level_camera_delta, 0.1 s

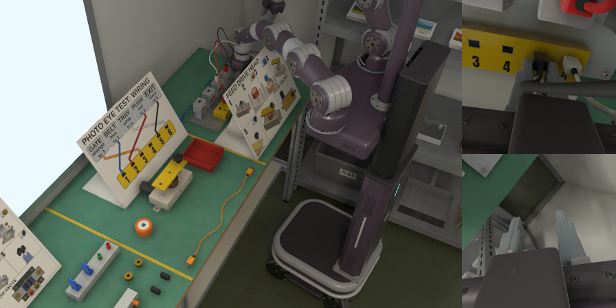R 165 1186 1886, -23 94 27, -43 -35 83, 40. L 59 1385 1718, -3 100 2, 46 0 89, 17. Base. Camera 1456, 1 73 68, 100 -1 0

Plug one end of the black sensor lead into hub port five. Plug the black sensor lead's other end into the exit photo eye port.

R499501501500500500500 L505513496501499503483 B500500500
